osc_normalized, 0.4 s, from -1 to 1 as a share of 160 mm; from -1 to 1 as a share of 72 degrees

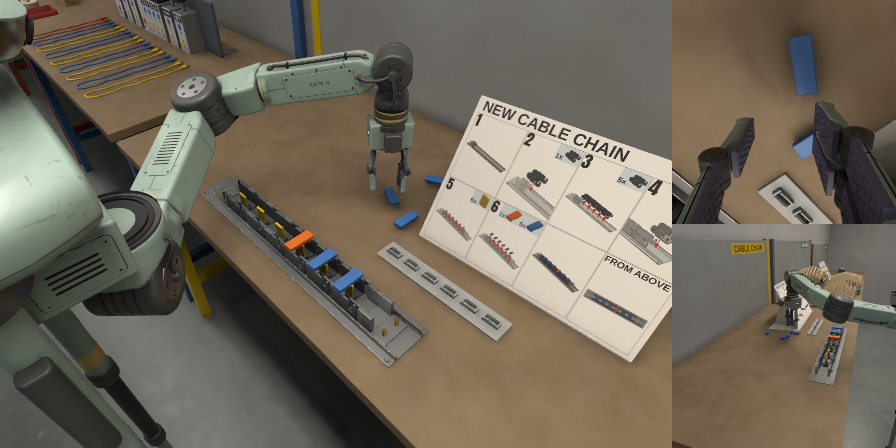R 741 -10 88, -1 -1 -100, 78 -62 0, 46. Base. Camera 185 -506 643, 47 57 -67, 75 -66 -4

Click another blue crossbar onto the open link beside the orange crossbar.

[0.214, 0.120, -0.131, 0.006, -0.001, 0.113, 0.23, 0.000, 0.000, 0.000]
